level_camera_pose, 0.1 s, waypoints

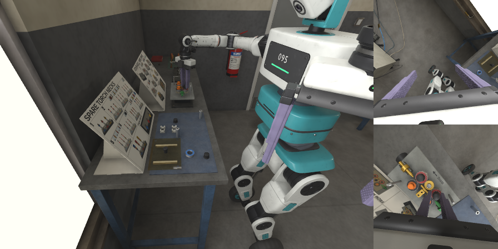R -7 426 1008, 0 100 0, 70 0 -71, 28. L 205 219 173, 0 100 0, -84 0 55, 128. Base. Camera 542, 0 59 81, 100 -1 0
R498606502500600500570500429028 L551555293500600500416500555128 B500500500

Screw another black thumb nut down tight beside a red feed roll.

R498607502500600500573500432029 L551555293500600500417500555128
